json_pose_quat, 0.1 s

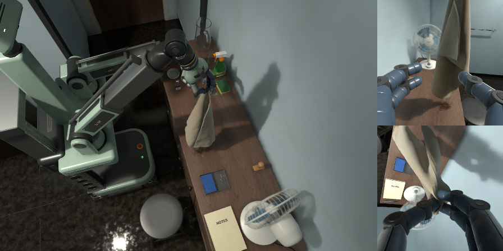R 607 -294 1394, 42 -16 -89, 81 50 30, 0, tips 0 -8 143, 12 4 145, -12 4 146. L 629 -90 1156, 6 -99 -11, -100 -6 0, 54, tips 0 36 145, 12 -35 146, -12 -35 146. Camera 397 -777 2134, 12 43 -89, 96 -27 0
{"right": {"position": [0.607, -0.294, 1.394], "rotation": [0.229, 0.500, 0.834, 0.043], "gripper": 0.000, "thumb": [0.000, -0.008, 0.143], "index": [0.012, 0.004, 0.145], "middle": [-0.012, 0.004, 0.146]}, "left": {"position": [0.629, -0.090, 1.156], "rotation": [0.457, 0.544, -0.509, 0.485], "gripper": 0.054, "thumb": [0.000, 0.036, 0.145], "index": [0.012, -0.035, 0.146], "middle": [-0.012, -0.035, 0.146]}}

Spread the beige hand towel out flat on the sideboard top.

{"right": {"rotation": [0.229, 0.501, 0.834, 0.044], "thumb": [0.000, 0.025, 0.119], "index": [0.012, -0.023, 0.128], "middle": [-0.012, -0.026, 0.126]}, "left": {"position": [0.606, -0.127, 1.160], "rotation": [0.420, 0.581, -0.467, 0.518], "gripper": 0.055, "thumb": [0.000, 0.037, 0.145], "middle": [-0.012, -0.036, 0.146]}}
